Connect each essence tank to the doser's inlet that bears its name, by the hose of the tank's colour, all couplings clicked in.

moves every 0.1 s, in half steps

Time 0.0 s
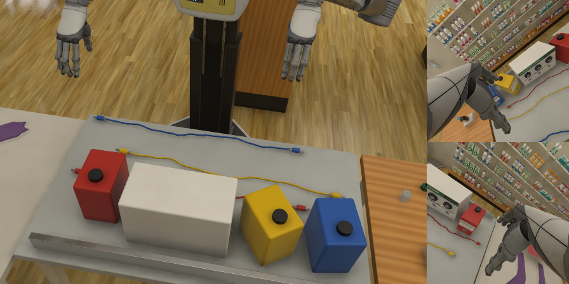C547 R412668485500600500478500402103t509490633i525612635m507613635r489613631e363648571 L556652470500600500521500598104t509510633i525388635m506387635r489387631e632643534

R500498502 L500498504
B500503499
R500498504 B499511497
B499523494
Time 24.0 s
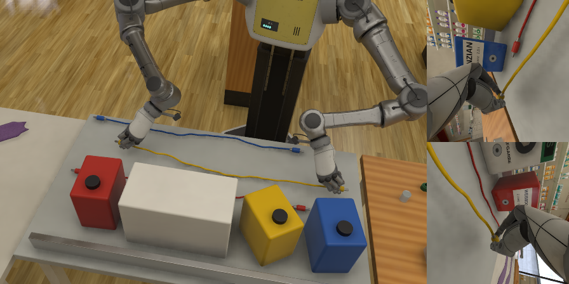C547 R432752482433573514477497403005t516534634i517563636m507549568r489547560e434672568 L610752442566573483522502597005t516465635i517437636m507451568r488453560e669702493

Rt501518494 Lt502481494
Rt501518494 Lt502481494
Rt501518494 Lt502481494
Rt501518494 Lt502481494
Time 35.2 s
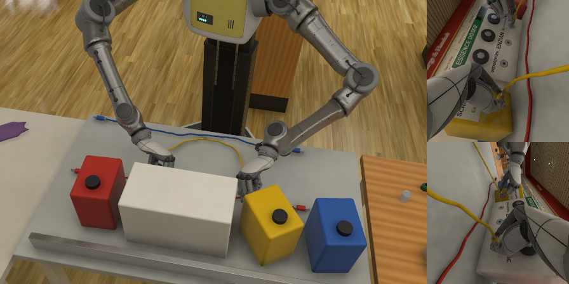C547 R468751438498574432596482477005t516534634i517562636m507549568r489547560e413661534 L538752425506573432583534544004t516465635i518438635m507451568r488453560e629697512

Rt501519494 Lt505462482
Rt502523492i504479491 Lt505462482
Rt502526491i504475489 Lt505462482
Rt502530489i505472487 Lt505462483
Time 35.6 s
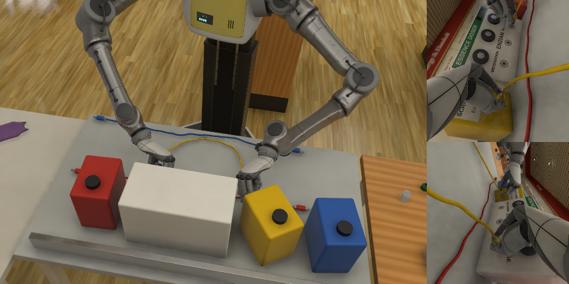C547 R468751438498574432596482477005t516534634i519562636m507549568r489547560e413660534 L538752425506573432583534544004t516464635i517438635m507451568r488453560e629697512

R498500502t502522493i502479492m500500499r500500499 L503498497t505462483
Rt501518494i499482493 L503496495t505462483
Rt502518495i501482493 L505494495t505462483
R498500500t502518495 L507494492t505462482
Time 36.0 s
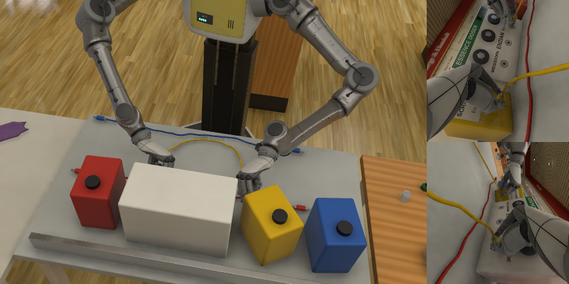C547 R469751438498574432596482477005t516534634i517562636m507549567r489547559e413661534 L538752425506573432583534544004t516465635i517438635m507451568r488453560e629697512

R497500497t502522493i504478491m500500501r500500501 L508494490t505462483
R497502497t502519494i502482493 L511494483t505462483
R499502494t502519494 L514496479t505462483
R498502490t502522492i503478491 L514498472t505462482i507534482
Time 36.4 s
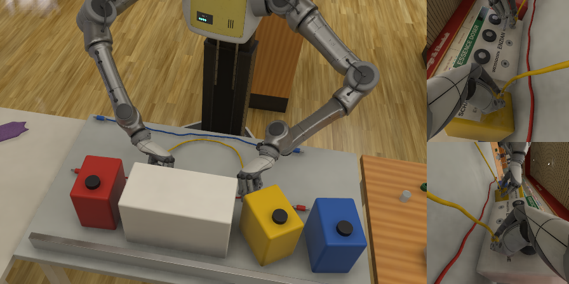C547 R468751438498574432596482477005t516534635i517562636m507549568r489547560e415661533 L538751425505573432583534543004t516465635i518438635m507451568r488453560e629696512

R497500484t503526491i504475489 L517498466t505462482
R494502481t504529489i506472487 L517500466t505462482
R493502479t504532486i506469484 L516500472t505462482
R493500479t504536484i506466482 Lt505462482
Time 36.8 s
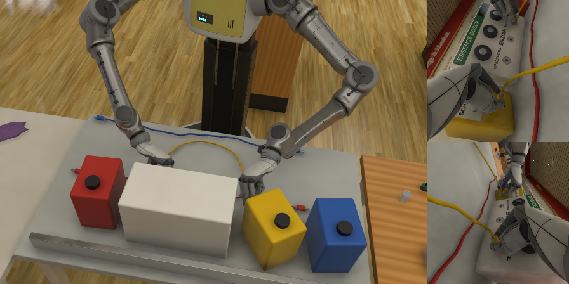C547 R468751435499574432596481478004t516535635i517562636m507549568r489547560e417661532 L539751422505573432583534543004t516464634i517437635m507451568r488453560e628696511

R493500479t505537483i507465481 L511500485t505462482
Rt505537483 L507500492t505462482
R495500489t505537483 L505500495t505462482
R497498495t505536483 L503502495t505462482
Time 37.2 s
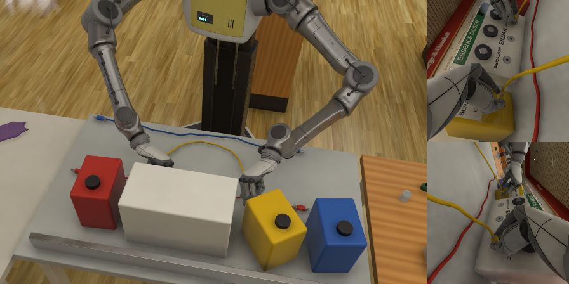C547 R468752434498574433596482477004t516535634i518562636m507549568r489547560e418661531 L540751422506573432583534544004t516464634i517437635m507451568r488453560e628696511

R498498498t505537483 Lt505462482
Rt505537483 Lt505462482
Rt505537483 Lt505462482
Rt505537483 Lt505462482
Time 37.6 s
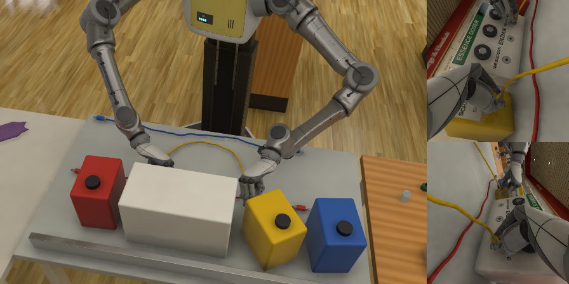C547 R468751435498574432596482477004t516535634i518562636m507549568r489547560e417661532 L539752422506573432583534544004t516464634i517437635m507451568r488453560e628697511

Rt505537483 Lt505462482
Rt505537483 L508498490t505462482
Rt505537483 L511498483t505462482
Rt505537483 L512498479t505462482
Rt505537483 L512498479t505462483
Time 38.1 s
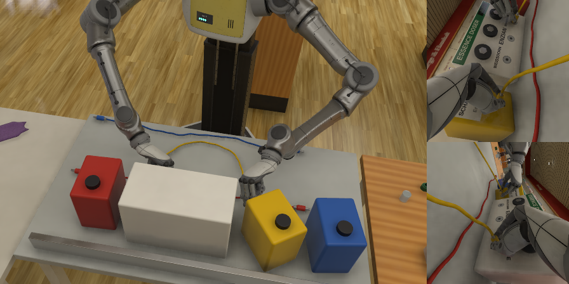C547 R468751435498574432596482477004t516535634i518562636m507549568r489547560e418661532 L540751421505573432583534543004t516464634i517437635m507451568r488453560e628697511

Rt505537483 L509498486t505462483
Rt505537483 L507500492t505462482
Rt505537483 L503500497t505462482
Rt505537483 Lt505462482
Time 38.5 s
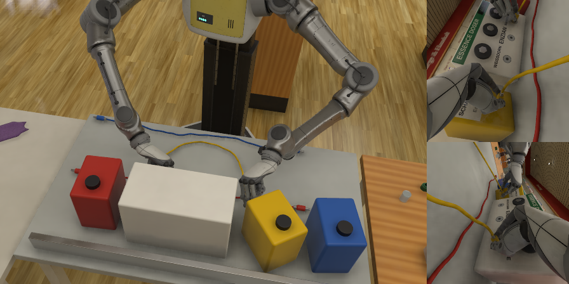C547 R468751435498574432596482477004t516535634i518562636m507549568r489547560e417661532 L540752421506573432583534544004t516464635i517437635m507451568r488453560e628697511

Rt505537483 Lt505462482
Rt505537483 Lt505462482
Rt505537483 Lt505462482
R496498493t505537483 Lt505462482
R495498485t505537483 Lt505462482
R493498479t505537483 Lt505462482
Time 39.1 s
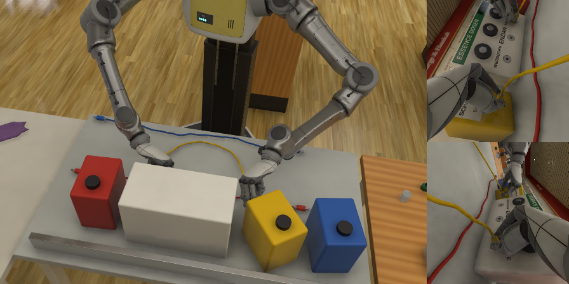C547 R468751434498574433596482477004t516535634i518561636m507549568r489547560e418661531 L540751421506573432583534544004t516464635i517437635m507451568r488453560e628697511

Rt505537483 Lt505462482
R494498483t505537483 Lt505462482
R494500491t505537483 Lt505462482
R494500493t505537483 L502502498t505462482
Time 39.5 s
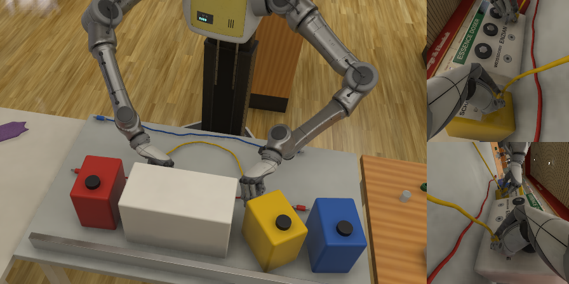C547 R468751434498574433596482477004t516535634i518562636m507549568r489547560e418661531 L540751420506572431583534544004t516464635i517437635m507451568r488453560e628697511

R494500493t505537483 Lt505462482
Rt505537483 Lt505462482
Rt505537483 Lt505462482
Rt505537483 Lt505462482
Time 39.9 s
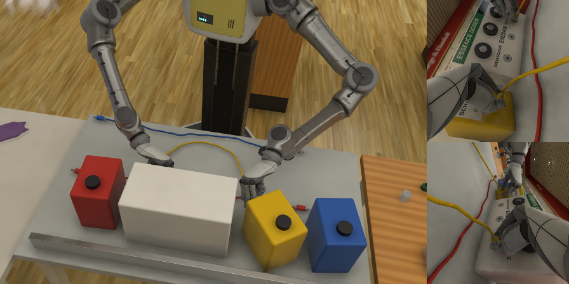C547 R468752434498574433596482477004t516535634i518562636m507549568r489547560e418661531 L540751420506572431583534543004t516464635i517437635m507451568r488453560e628697511

R495500489t505537483 Lt505462482
R494498483t505537483 Lt504462482
R493498479t505537483 Lt504462482
R491498479t505537483 Lt504462482
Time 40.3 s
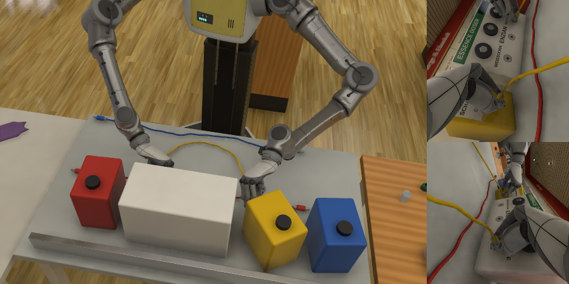C547 R468751434498574433596482477004t516535634i518561636m507549568r489547560e419661531 L540751420506572431583534543004t516464635i517437635m507451568r488453560e628697511

R492498483t505537484 Lt504462482
R494498489t505537484 Lt504462482
R496498493t505537483 Lt504462482
Rt505537483 Lt504462482
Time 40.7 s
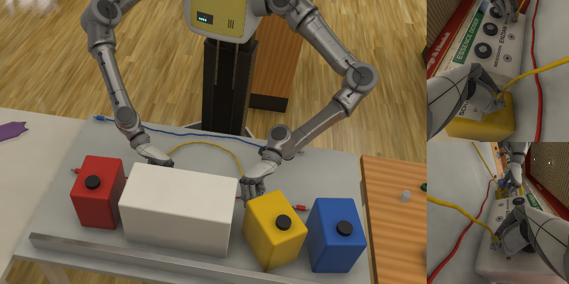C547 R468751434498574433596482477004t516535634i518561636m507549568r489547560e418661531 L540751420506572431583534543004t516464635i517437635m507451568r488453560e628697511

Rt505537483 Lt504462482
Rt505537483 Lt504462482
Rt505537483 Lt504462482i507535481
Rt505537484 L504500499t504462482
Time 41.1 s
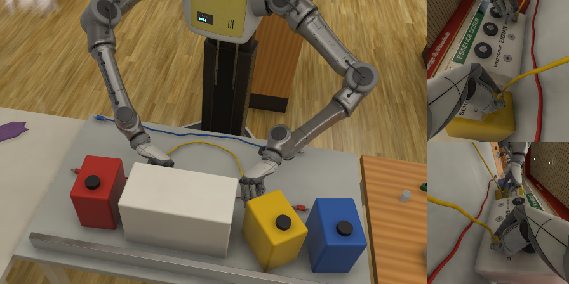C547 R468751434498574433596482477004t516535634i518561636m507549568r489547560e418661531 L540751420506572431583534543004t516464635i517437635m507451568r488453560e628697511

Rt505537484 L507500492t504462482
Rt505537483 L508500488t505462482
Rt505537483 L509502484t504462482
Rt505537483 L509502484t505463482
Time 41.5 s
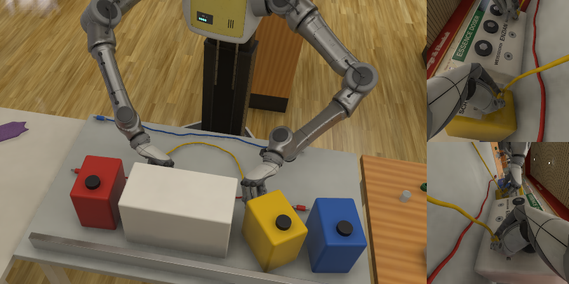C547 R468751434498574433596482477004t516535634i518561636m507549568r489547560e418661531 L541751418506573431583534543004t516464634i518437636m507451568r488453560e628697511

Rt505537483 Lt505462482
Rt505537483 L505500493t505463482
Rt505537483 L502502500t505463483
Rt505537483 L501502504t505463482
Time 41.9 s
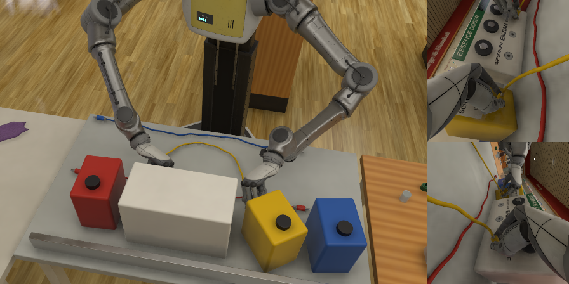C547 R468751434498574433596482477004t516535634i518561636m507549568r489547560e418661531 L541751418506572431583534544004t516464634i518437636m507451568r488453560e628697511

Rt505537483 Lt505463483
Rt505537484 Lt505463483
Rt505537484 Lt505463483
Rt505537483 Lt505463483
R495498487t505537483 Lt505463483
R493496479t505537483 Lt505463482
R492494475t505537484 Lt505463483
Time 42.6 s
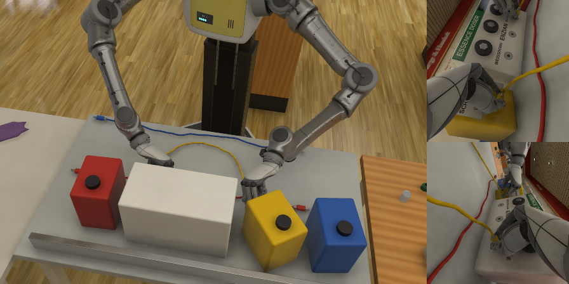C547 R468751434498574433596482477004t516534634i518561636m507549568r489547560e419661531 L541751418506572431583534544004t516464634i518437636m507451568r488453560e628697511

Rt505537483 Lt505463483
R493496479t504537483 Lt505463483
R493496487t504537483 Lt505463483
R494496491t504537483 Lt505463483
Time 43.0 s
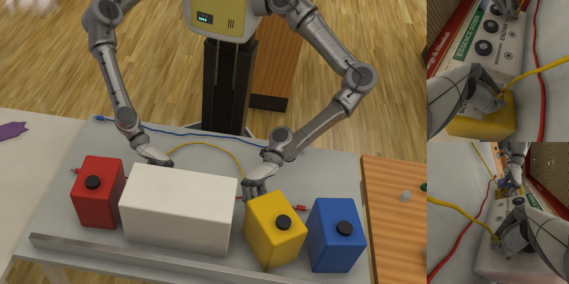C547 R468751434498574433596482477004t516534634i518561635m507549568r489547560e419661531 L541751418506572431583534544004t516464634i518437636m507451568r488453560e627697511

Rt504537483 Lt505463482
Rt504537483 Lt505463482
Rt504537483 Lt505463483
Rt504537483 Lt505463483
Rt504537483 L502500498t505463483
Rt504537483 L504500491t505463483
